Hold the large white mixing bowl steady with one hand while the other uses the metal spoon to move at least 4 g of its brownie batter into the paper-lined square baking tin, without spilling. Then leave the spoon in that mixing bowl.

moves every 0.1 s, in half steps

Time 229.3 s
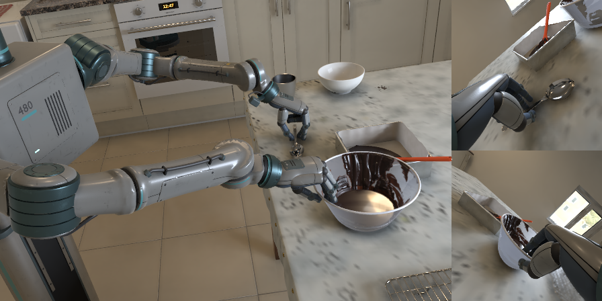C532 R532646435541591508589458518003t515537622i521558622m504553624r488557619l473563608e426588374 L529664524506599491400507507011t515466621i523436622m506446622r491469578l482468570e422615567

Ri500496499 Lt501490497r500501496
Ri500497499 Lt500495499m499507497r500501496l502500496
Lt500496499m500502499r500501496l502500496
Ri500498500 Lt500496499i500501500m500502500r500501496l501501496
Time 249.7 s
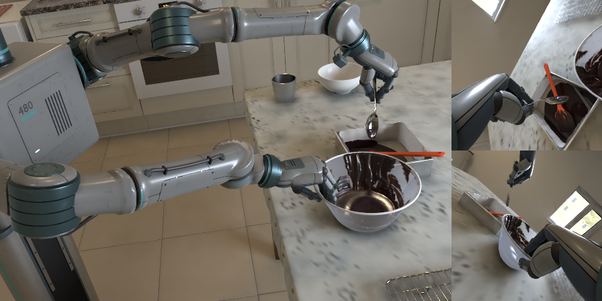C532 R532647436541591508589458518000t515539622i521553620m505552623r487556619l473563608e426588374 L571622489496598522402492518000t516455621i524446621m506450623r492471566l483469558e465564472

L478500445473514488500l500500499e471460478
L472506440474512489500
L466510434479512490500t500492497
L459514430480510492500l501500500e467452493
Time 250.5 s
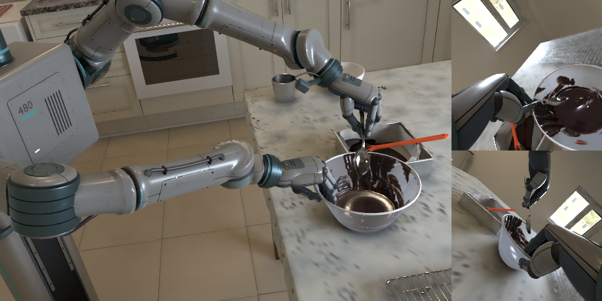C532 R532647436541591508589458518000t515539622i521553620m505552623r487556619l473563608e426588374 L557629459512599493407514534000t516455621i523446621m506450623r492471564l483469557e454545470

L481564468501504496500t500490495m499505497e513502518
L488568478503502497500i499505498e523510522
L491566486503500497500
L491558486m500505497
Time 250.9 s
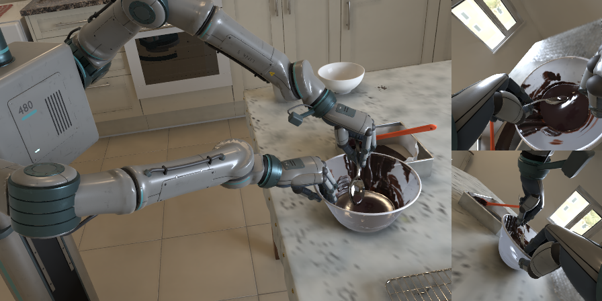C532 R532647436541591508589458518000t515539622i521553620m505552623r487555619l473563608e426588374 L554643454515599494408516535000t516455621i523446621m506450622r492471564l483469557e458548472

Rt500511496r501500500 L493548485
L496538490
L497528497
L500516500t500490496
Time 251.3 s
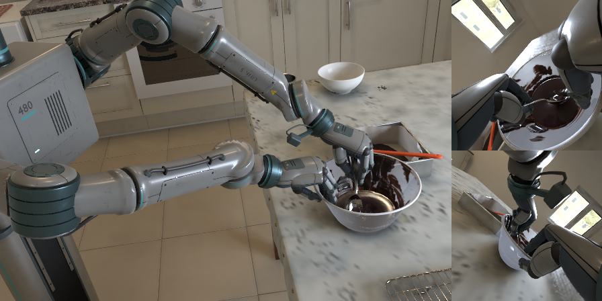C532 R532647435541591508589458518000t515539622i521553620m505552623r488556619l473563608e426588374 L553652452515599495408516535000t516455621i523446621m507450622r492471564l483469557e459554468

L500508500t500494497i499503499m499504498e504504504
Lt499497499i500502500m499502499l501500502
Lr499500501l501500503
Lr499500502l501500504
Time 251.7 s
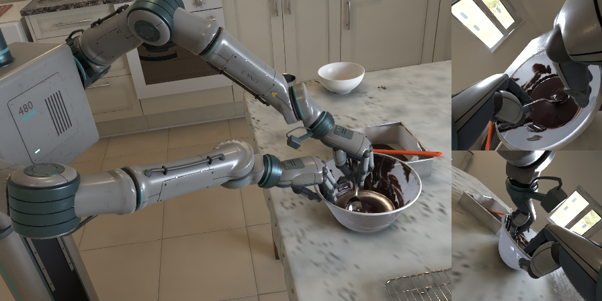C532 R532647435541591508589458518000t515539622i521553620m505552623r488556619l473563608e426588374 L553653452515599494408516535000t516455621i524446621m506450622r492471565l483469557e459554468

Ll501500504
Lt500495498r500500501
Rt501507497i500498499m500496498 Lt499498499m500500499r500500503l501500504
Rt500502500i500499500m500499500 Lt499501500i500501500m500498500r500498505l500501505
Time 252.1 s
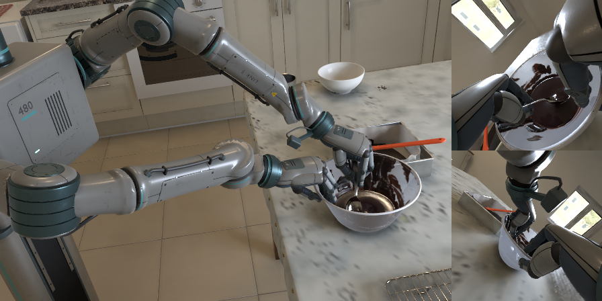C532 R532647435541591508589458518000t515539622i521553620m505552623r488556619l473563608e426588374 L553653452515599494408516535000t516455621i524446621m506450622r492471569l483469561e459554468

Rt500498500i500501500m500502500r500502500l500502500 Lt499507500i500496501m500492500r499498505l500501505
Rt500497500i500503501m500503500r500504500l500503500 Lt499507501m500493501r499498504l499498507
Rl500499500 Lr500499503l500498505
Rr500499500l500496500 Lr500500502l500498504
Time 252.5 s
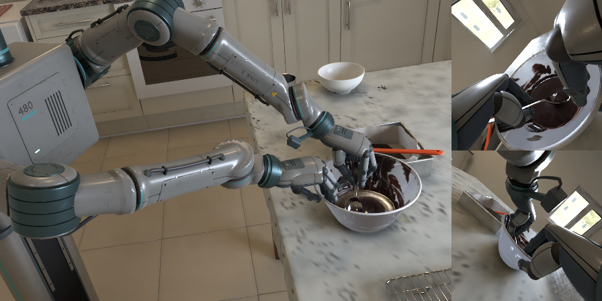C532 R532647435541591508589458518004t515536622i521555621m505555623r488559619l473564608e426588374 L553653452515599495408516535005t515462622i524442622m506443623r491468575l482469568e459554468

Rt500498500i500505501m500506500r500501500l500498500 Lt500504500i500496501m500496500r500500501
Rt500499500r499501500 Lt500504500r500500501l500499502
Lr500500501
Rr499501501
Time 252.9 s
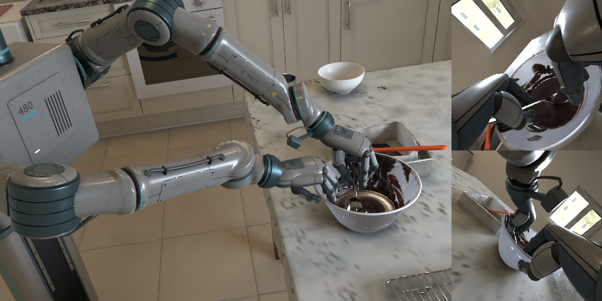C532 R532647435541591508589458518011t515534622i521560622m505560624r488560619l473562608e426588374 L553653452515599494408516535012t515466622i524439623m506439623r491468577l481468570e459554468

Rt500497500i500503500m499503499r500504501l500503500 Lt500504500i500497500m500496500
hold
Rt500498500
Ri500501500
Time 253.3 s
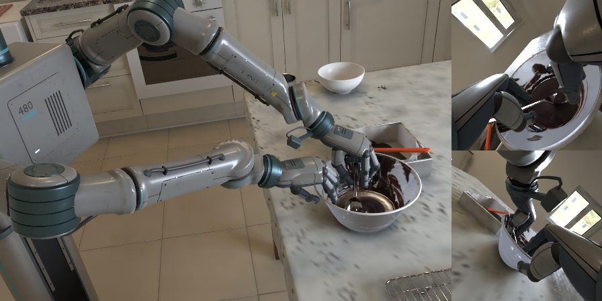C532 R532647435541591508589458518016t515532622i521562623m504563623r488564620l473565608e426588374 L553653452515599494408516535019t515469622i524436623m506435623r491468578l481468570e459554468

Rt500497500i500503500m500503500r500503500l500503500 Lt500503500i500496500m500497500
Ri500503500 Li500496500
hold
hold
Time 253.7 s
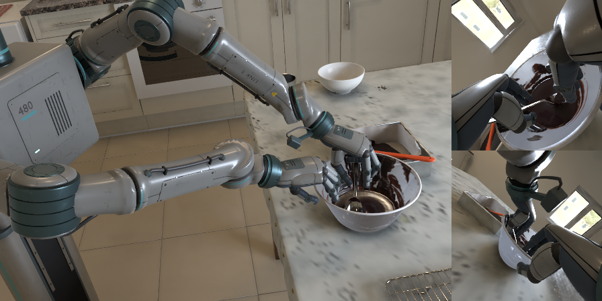C532 R532647435541591508589458518021t515529622i521565623m504566623r488566620l473568608e426588374 L553653452515599494408516535025t515472622i524433623m506432623r491468578l481468570e459554468

hold
hold
Rt500497500i500503500m500503500r500503500l500503500 Lt500504500i500497500m500497500
hold
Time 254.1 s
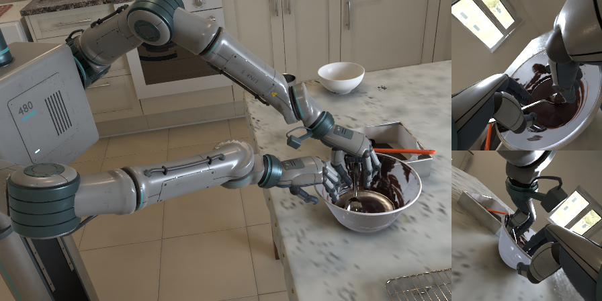C532 R532647435541591508589458518023t515529622i521566623m504567623r488567620l473568608e426588374 L553653452515599494408516535026t515473622i524432623m506432623r491468578l481468570e459554468

Rt500498500
hold
Rt500497500i500503500m500503500r500503500l500503500
L500494500
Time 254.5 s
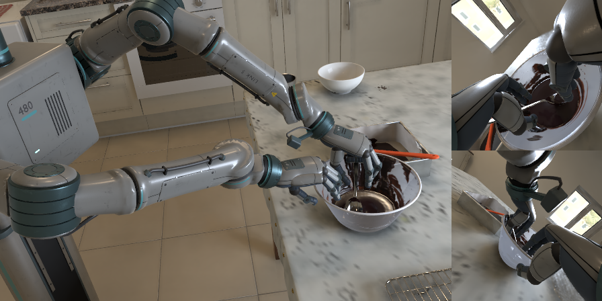C532 R532647435541591508589458518028t515526622i521569623m504570623r488570620l473571608e426588374 L553653452515599495408516535032t514476622i524429623m506429623r491468578l481468570e459554468

R500498500t500497500i500503500l500503500 L499486501
R497494500 L497476500
R493486499 L497466500
R489472497 L497454500
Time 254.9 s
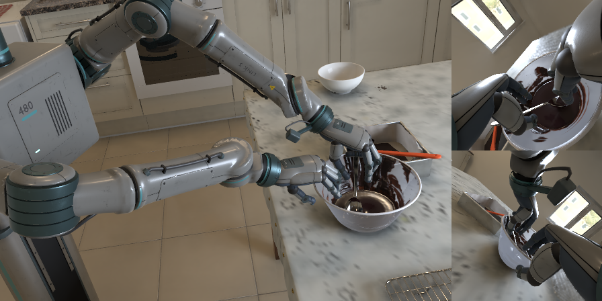C532 R531645435541591508589458518033t515524622i521572623m504572623r488572620l473574608e425587373 L553648452515599495408516535032t514476622i524429623m506429623r491468578l481468570e458550470

R484460496 L497444503
R479444496e485466478 L497436503e496470524
R473430496e480458475 L499426501e478458520
R467418493e477446475 L494416500e463462492
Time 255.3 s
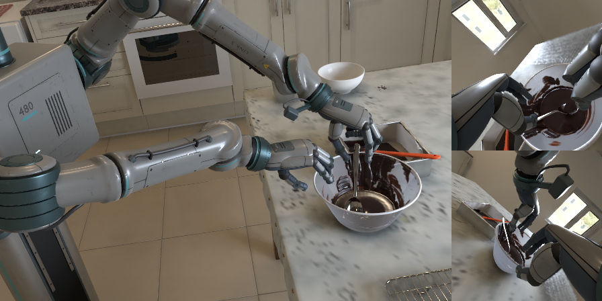C532 R527633434542591508589458518033t515524622i521572623m504572623r488572620l473574608e422579369 L552634452515599494408516535032t514476622i524429623m506429623r491468578l481468570e454541476

R467414493e474442478 L493406502e449470467
R474430495 L493400502e449472473
R483452497 L496398501e457468492
R493480499 L497420503e470474502
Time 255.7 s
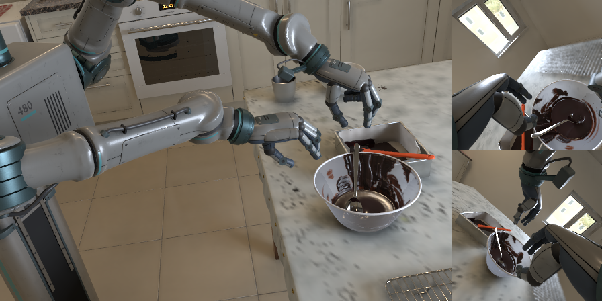C532 R521618433542590508589457518033t515524622i521572623m504572623r488572620l473574608e418569365 L551613452516599494408517535032t514476622i524429623m506429623r491468578l481468570e444534471

L500448503e482486499
R500502500 L500476500e491496497
Le496500499
hold
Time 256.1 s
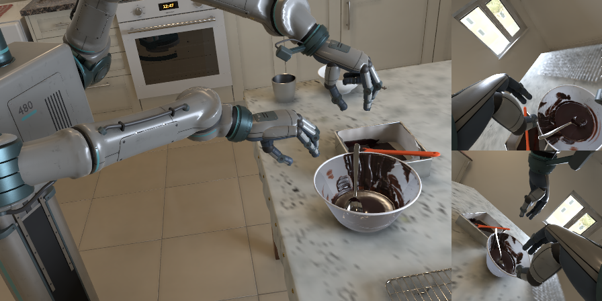C532 R521617433542591508589458518033t515524622i521572623m504572623r488572620l473574608e417569365 L551606452515599494408516535032t514476622i524429623m506429623r491468578l481468570e442532471

hold
hold
hold
hold
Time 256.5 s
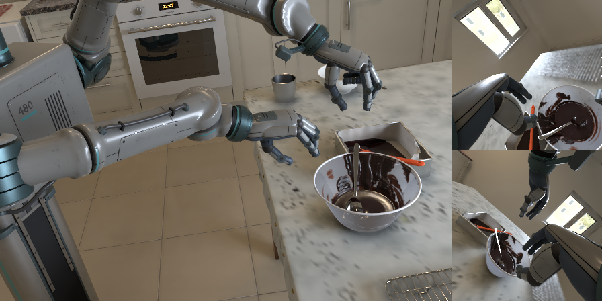C532 R521617433542591508589458518033t515524622i521572623m504572623r488572620l473574608e417569365 L551605452515599494408516535032t514476622i524429623m506429623r491468578l481468570e442532471

hold
hold
hold
hold
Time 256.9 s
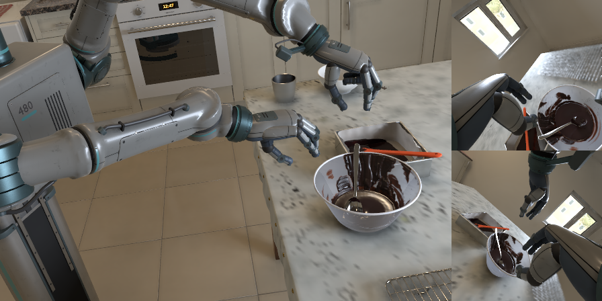C532 R521617433542591508589458518033t515524622i521572623m504572623r488572620l473574608e417569365 L551606452515599494408516535032t514476622i524429623m506429623r491468578l481468570e442532471

hold
hold
hold
hold
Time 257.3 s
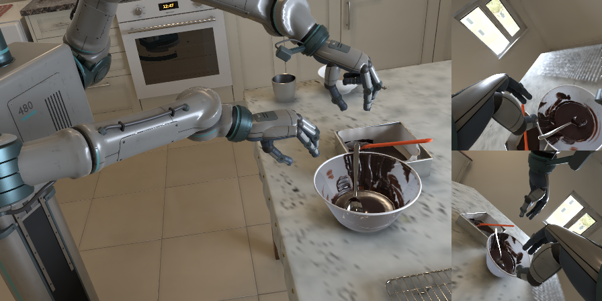C532 R521617433542591508589458518033t515524622i521572623m504572623r488572620l473574608e417569365 L551606452515599494408516535032t514476622i524429623m506429623r491468578l481468570e442532471

hold
hold
hold
hold
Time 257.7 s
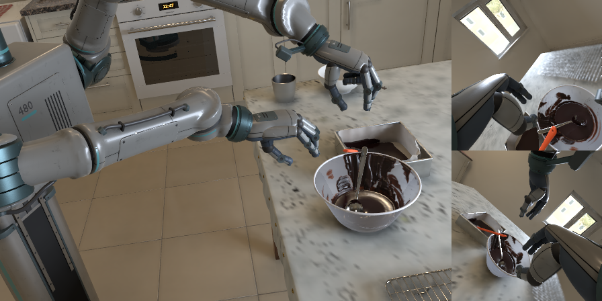C532 R521617433542591508589458518033t515524622i521572623m504572623r488572620l473574608e417569365 L551606452515599494408516535032t514476622i524429623m506429623r491468578l481468570e442532471

done
